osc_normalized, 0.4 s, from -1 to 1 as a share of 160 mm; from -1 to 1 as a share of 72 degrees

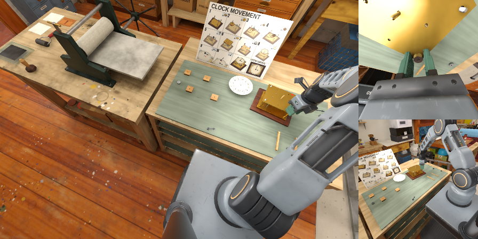R 528 -157 100, 0 -1 -100, 60 -80 0, 26. Base. Camera -3 191 729, 40 17 -90, 39 -92 0

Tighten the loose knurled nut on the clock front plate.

[0.002, 0.002, 0.001, 0.006, 0.001, 0.718, 0.45, 0.000, 0.000, 0.000]
